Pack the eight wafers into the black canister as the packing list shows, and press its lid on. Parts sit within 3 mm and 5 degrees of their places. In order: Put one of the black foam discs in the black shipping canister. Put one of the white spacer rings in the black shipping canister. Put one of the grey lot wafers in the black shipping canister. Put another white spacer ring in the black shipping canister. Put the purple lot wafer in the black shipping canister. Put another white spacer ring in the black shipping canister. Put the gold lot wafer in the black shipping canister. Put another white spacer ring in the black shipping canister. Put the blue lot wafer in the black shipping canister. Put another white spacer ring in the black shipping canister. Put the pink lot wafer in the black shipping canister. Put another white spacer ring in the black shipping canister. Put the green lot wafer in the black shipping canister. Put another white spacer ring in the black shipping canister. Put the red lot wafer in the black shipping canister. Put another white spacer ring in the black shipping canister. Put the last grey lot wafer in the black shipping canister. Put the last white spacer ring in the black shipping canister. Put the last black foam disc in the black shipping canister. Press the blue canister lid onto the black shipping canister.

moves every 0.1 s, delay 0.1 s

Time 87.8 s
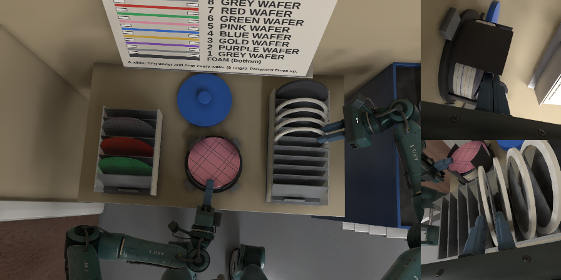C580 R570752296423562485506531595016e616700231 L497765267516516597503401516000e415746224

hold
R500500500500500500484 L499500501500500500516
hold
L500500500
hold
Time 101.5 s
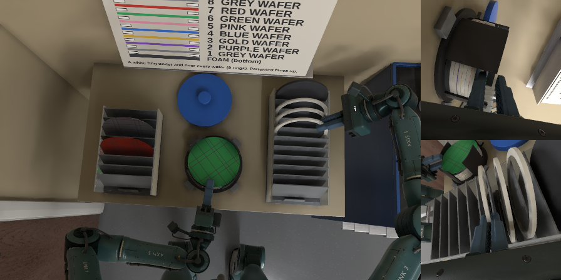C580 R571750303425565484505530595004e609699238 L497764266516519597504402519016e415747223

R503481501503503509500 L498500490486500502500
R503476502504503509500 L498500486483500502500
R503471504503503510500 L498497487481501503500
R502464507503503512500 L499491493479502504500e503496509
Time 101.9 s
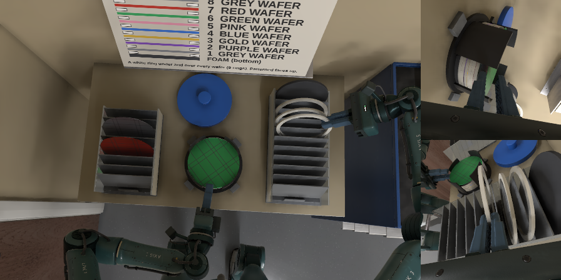C580 R572741304417555490506526596004e612698235 L496763261515542590507409541016e414747222

R495460510504504514500 L499483497482504503500e502492515
R482456512504504517500 L500474499488508502500
R468462509503506518500 L499471512495510503500
R457477504501511517500 L498473533502510507500
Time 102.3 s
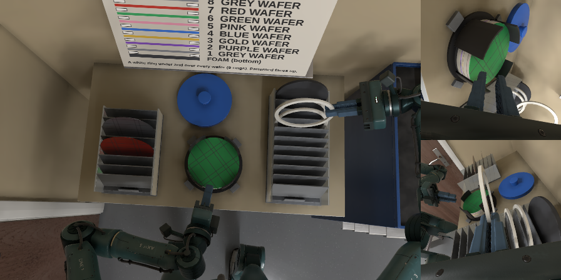C580 R562722309405532501508523597004e614698234 L496751264522558578518419556016e413742229

R455494499497517515500 L496477550508509510500
R460508494492523513500 L491483560512508513500
R466516493488526511500e521511465 L485484563515509514500
R470518495487528510500 L479481562518512515500
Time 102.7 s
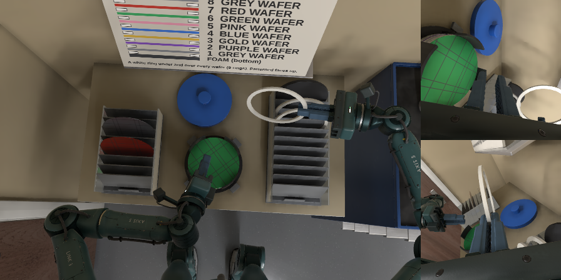C580 R545725307406516531535539585004e622704221 L491743291523547585541416535016e406729238

R473516498487528509500 L473477557520515516500
R474513499486529510500 L469473554522518517500
R475510499486528510500 L467472546524521519500
R476509498486527510500 L465472537525524521500
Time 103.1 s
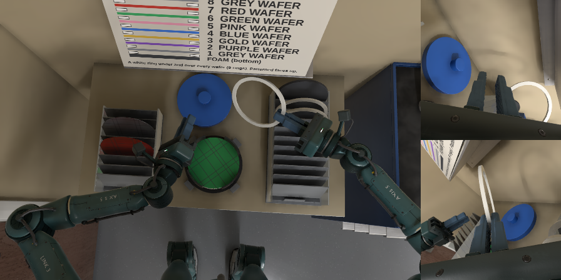C580 R534730306425514565558561554004e624708214 L478731313538526589567427492016e390713235

R476506496487526510500 L466477525523527522500
R476504493487526510500 L467484515521528523500
R476503489486525510500 L468491505519528523500
R475502485486524511500 L470498498516529524500
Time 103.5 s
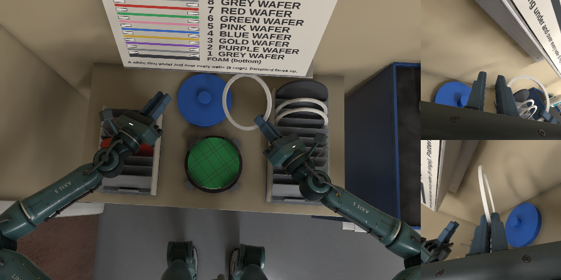C580 R524732303449519584562576521004e618718218 L465725318563518576574457449016e378700225

R475501480485524512500 L471502491514530525500
R475500473485524513500 L472505485512530525500
R474500466485523514500 L472509480510530525500
R475501461484522515500 L469512477508531525500
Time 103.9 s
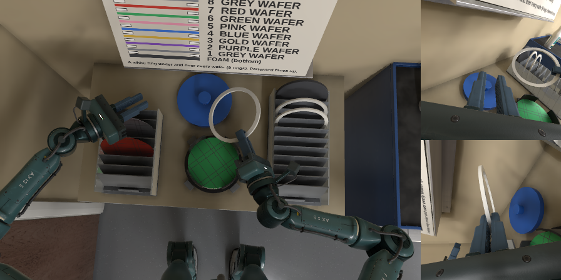C580 R512731291475532591545587482004e598733226 L452727313582534546551495414016e375693221

R476504458485520515500 L463515474505531525500
R477508456486519515500 L455518470502530525500
R480513461490516514500 L451520469498526521500
R484520470495513512500 L450520472493519516500
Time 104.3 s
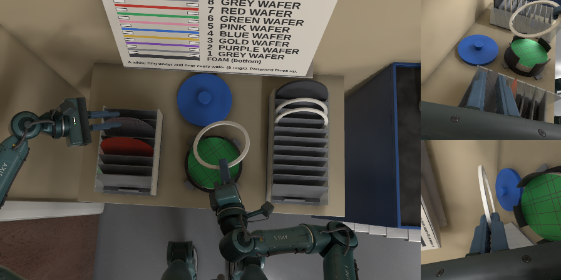C580 R501735271492547588512588454004e573747224 L430735299576564509504508400016e374690221

R489522479498510509500 L458519477490512511500
R494517488500506505500 L473516485489507506500
R497511494501503502500 L485512491491504504500
R499505498 L495506497495502502500
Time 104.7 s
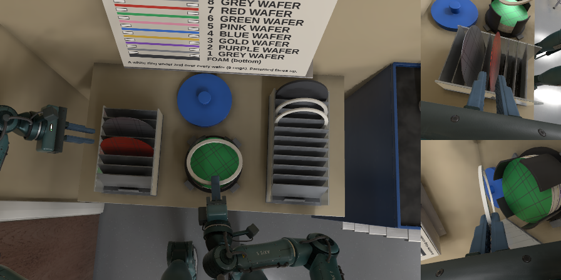C580 R499741266496547588503588453004e568752218 L419740293571570493495496400016e375690223

hold
R500500500 L501500500
L501500500
R500503500501500500500 L501501500499500500500
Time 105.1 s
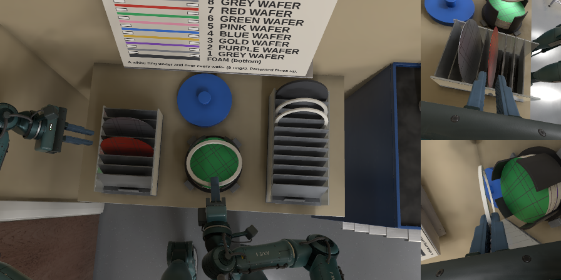C580 R499742266496547588503588453004e568752217 L419741293570571492494494400016e376690223

R500510501503500500500 L503503501497500500500
R500515502504500500500 L505506502494500500500
R500517503505500501500 L507508502491500501500
R500518503505500501500 L507509502490500501500
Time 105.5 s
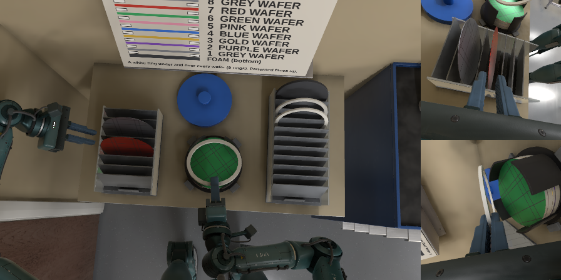C580 R499749267496541591502591460004e572752215 L421743293570570484494484402016e378691228

R500518502506500500500 L508510502490500500500
R500517501506499500500 L508510500492500500500
R500515501506499500500 L508509499494500501500
R500514500507500501500e506500498 L509508498496500501500
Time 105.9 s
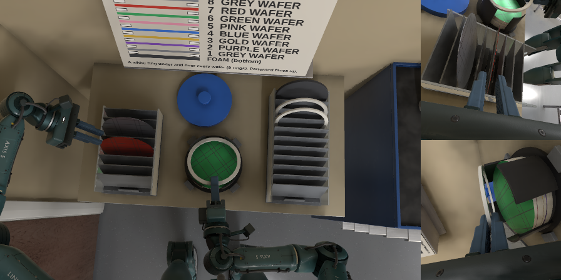C580 R499756267495532595502595468004e576753212 L424747293569568476494473404016e382693233

R500512499508500501500 L508508497497500500500
R501511500509500500500 L508508497498500500500
R500511499509500500500 L508507497498500500500
R500510498508500500500 L506506498
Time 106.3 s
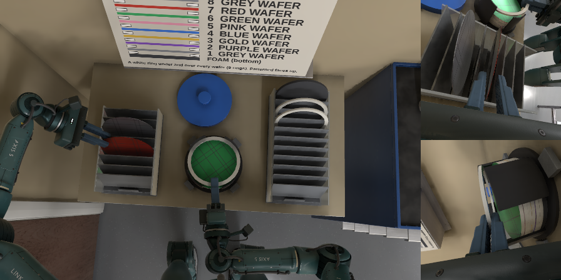C580 R499760267495520598501598480004e577753211 L427750292569567474494470405016e383695234

R500507499505500500500 L503503499
R500505499503500500500
hold
hold
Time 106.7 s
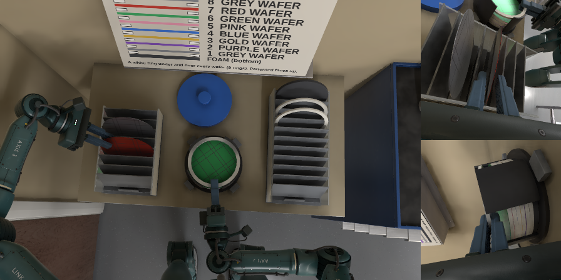C580 R499762266495514599501599486004e578754210 L428751292569567474494469405016e383695234

hold
R500500500500500500515 L500500500500500500484
R500500500500500500512
hold
hold
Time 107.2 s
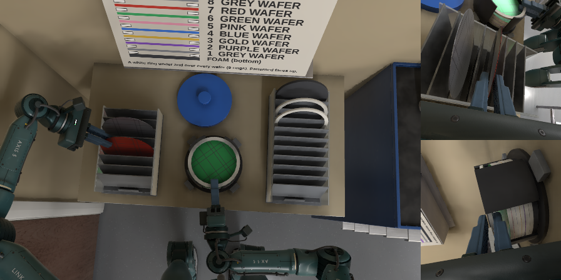C580 R499762266495514599501599486016e578754210 L428751292569567474494469405001e383695234

hold
hold
R500500499497500500500 L499495501501499498500
R500500495490500500500 L498487501502499495500
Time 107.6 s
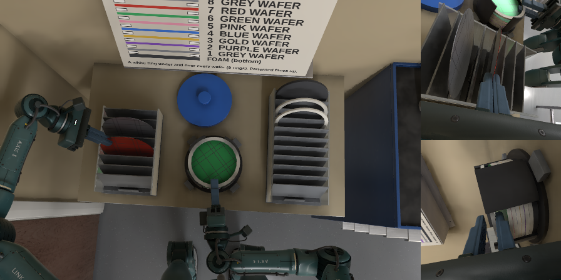C580 R499762266495518598501598482016e578754210 L428750292571566475495470405000e383695234

R501500490485500500500 L497478501503498492500e494493494
R500500486485500499500 L497472503503497491500
R501497487483500499500 L498465506502497489500
R500493490479500499500 L501458509502497487500
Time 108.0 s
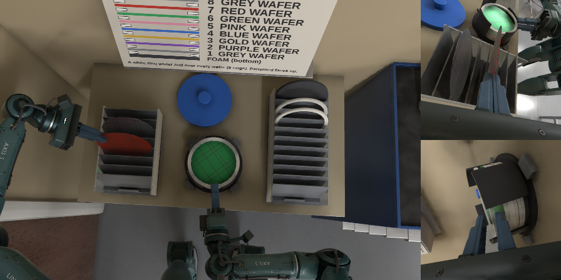C580 R499761261495543590502590457016e576755208 L427736294581555481494475403000e380693231

R500486495480497499500 L513454510502496485500
R500477499486494499500e495495515 L530454508502496482500
R504468509494490497500 L543465508500490481500
R510460523503485494500 L548482511494479483500
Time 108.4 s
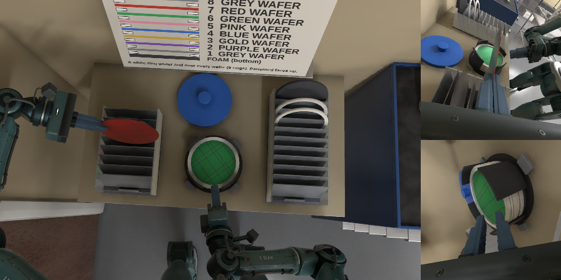C580 R500752261489558581509581443016e575753214 L439720298593535490498478403000e379692229

R519463538512483489500 L545497514489472486500
R527473550520484483500 L540507516487469488500
R534483555525484479500 L535513517485467490500e493502486
R538489554526483478500 L531515515484467491500e495503489
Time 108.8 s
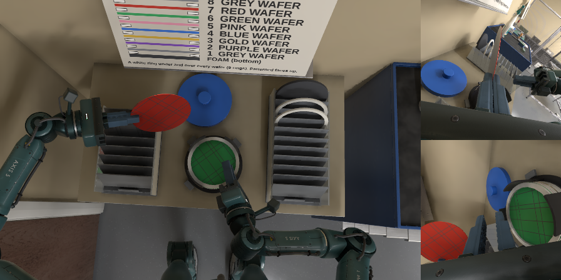C580 R513739285478536591546586477016e595738223 L459722305592519533538454420000e376695222

R541492549526481477500 L529515513484468491500e499509495
R540493541525478476500 L528515512484468492500
R540493533522476474500 L528514509484468492500
R540493525518475473500 L528512505484470492500
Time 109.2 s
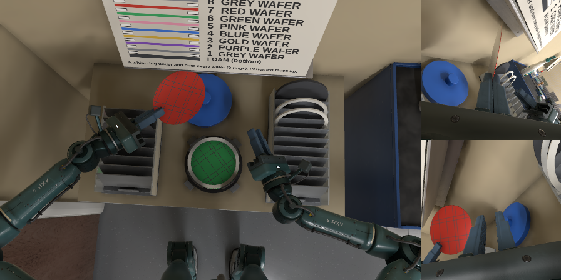C580 R531736302457515589574562526016e618719216 L471728310570521568561433458000e377700223

R541492519516473472500 L528511501484470492500
R541493512513473471500 L528510496484471491500
R542494507511473470500 L528510487484471490500
R541493503508473470500 L528509479484471489500
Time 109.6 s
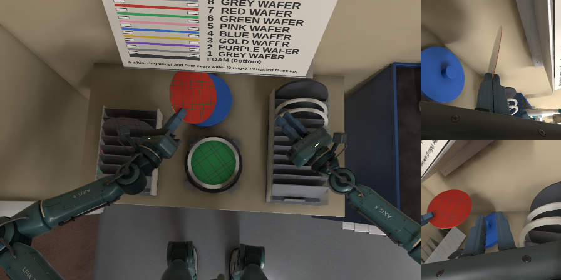C580 R549733307432525569573519566016e628702209 L484732306539533586559419504000e389714234

R540495501505473469500e506473499 L527509469485473488500
R540497500503473469500e501479506 L526508459486474487500
R538500501499474469500e496482515 L523509451487477485500
R535502502495474469500 L519510447489481484500
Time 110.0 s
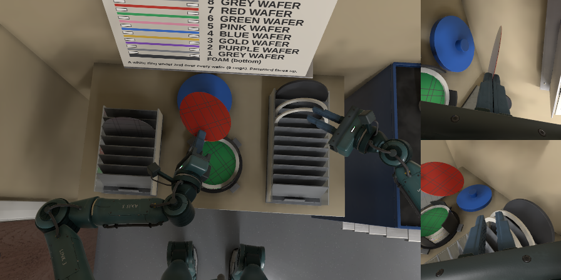C580 R565731308428553545547490588016e629692212 L494735290517544588536414536000e412731241

R529507505490475471500 L513512449492486485500e535529489
R522512507485477476500 L507515454496491486500e517523483
R513514507484481482500 L502515464499494488500
R504512506486488489500 L499512476500497492500
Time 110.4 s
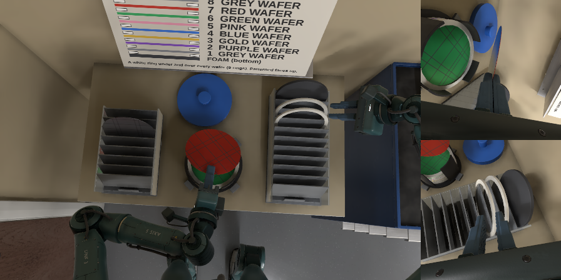C580 R576736311444583506509499600016e618687230 L497742269513548587510412547000e422742234

R499508503490494494500 L499507486501500496500
R498504501 L500503494
L500500499500500500500
hold
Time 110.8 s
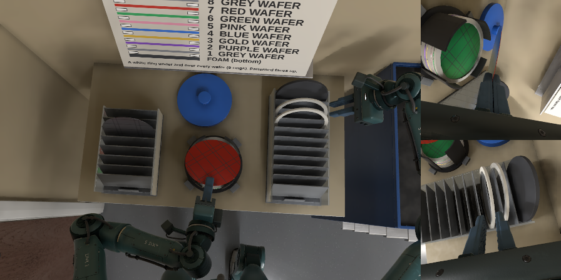C580 R576737311447585499506505600016e613686236 L497743266514547587508412546000e421744231

hold
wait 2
R499500500
hold
hold
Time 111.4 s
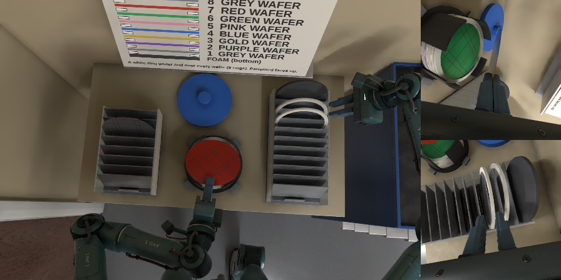C580 R576737311447585499506505600016e613686236 L497743266514547587508412546000e421744231

hold
R499502501497500500500 L501507500503500499500
R497505502494500500500 L501515501505500499500
R496509502491500500500 L500519503506500499500
R495511503489500501500 L500519503506500499500
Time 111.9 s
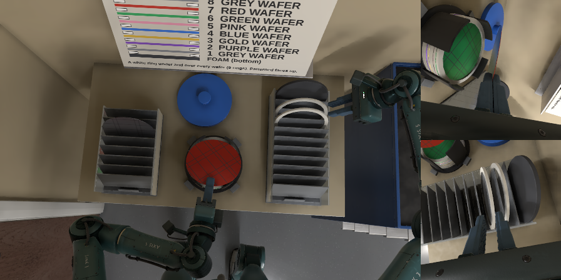C580 R575738312447584494506511599016e608687241 L497747266515543589507410542000e418745229

R494511503490500501500 L501519502507500499500
R493511501491500500500 L501518502507500499500
R494511499493500500500 L500516500508500499500
R494511498496500500500 L500514499508500498500
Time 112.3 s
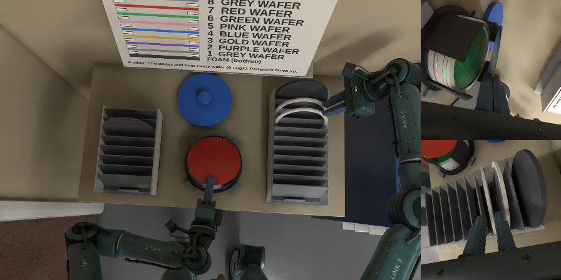C580 R572744312446582481506527596016e597690248 L498756267515531594505405530000e415746225

R494511497498500500500 L500512499509500498500
R493510497498500500500 L500511499509500499500
R494509498498500500500 L500510499507500499500
R494509498498500500500 L500508499505500499500
